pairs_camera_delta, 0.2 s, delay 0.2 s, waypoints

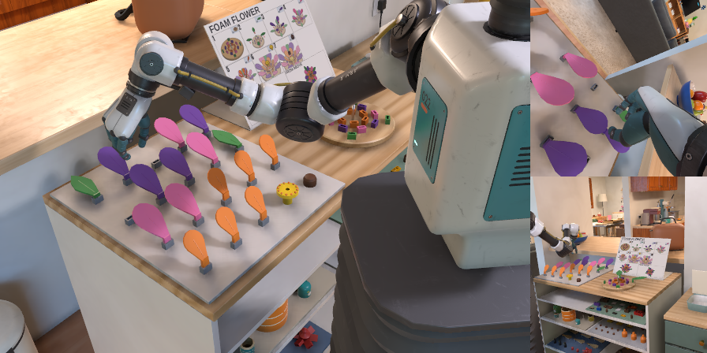R -282 -59 1156, -7 58 81, -60 63 -50, 16, tips 15 25 124, 15 68 125, 7 43 74, -10 40 66, -21 39 59. Base. Camera 774, -2 -81 -59

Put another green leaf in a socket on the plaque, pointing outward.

position x=-59 y=+4 z=-5 rotation rx=-3.8 ry=-3.2 rz=+6.0 grip=+1 thumb thumb_x=-1 thumb_y=-1 thumb_z=+0 index index_x=+1 index_y=+0 index_z=+0 middle middle_x=+0 middle_y=+1 middle_z=+0 ring ring_x=+0 ring_y=+0 ring_z=-1 little little_x=+0 little_y=+0 little_z=-1 | base forward=+0 left=+0 turn_left=+0.0
